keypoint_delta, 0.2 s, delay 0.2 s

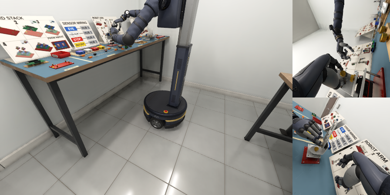R -346 143 1616, -23 97 -11, -86 -26 -43, 33, tips 15 23 124, 24 71 125, 7 71 125, -10 40 66, -21 39 59. L -364 169 1461, -64 31 70, -33 71 -62, 11, tips 15 -27 124, 15 -64 125, 6 -43 74, -10 -41 66, -21 -39 60. Base. Camera 1127, 1 55 83, 100 -2 0

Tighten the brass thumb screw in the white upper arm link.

R501500501495499499503501502t500500500i500500500m500500500r500500500l500500500 L509489518483506474480535467t504469488i505528488m500500497r500500497l501500497 B500500500
